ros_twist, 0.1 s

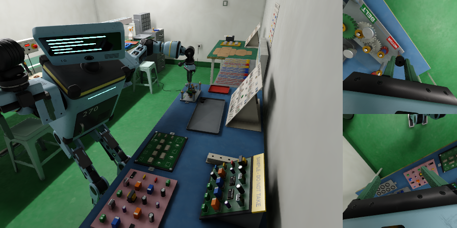R 378 -395 345, 0 0 -100, 0 100 0, 110. L 238 727 91, 0 0 -100, -82 58 0, 25. Base. Camera 1027 -575 682, -51 69 -51, 81 59 -2

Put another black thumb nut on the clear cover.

right_twist: {linear: {x: 0.000, y: 0.000, z: 0.000}, angular: {x: 0.00, y: 0.00, z: 0.00}}
right_gripper: {position: 0.110}
left_twist: {linear: {x: -0.001, y: 0.001, z: 0.009}, angular: {x: -0.04, y: -0.01, z: 0.62}}
left_gripper: {position: 0.039}
cmd_vel: {linear: {x: 0.000, y: 0.000}, angular: {z: 0.00}}
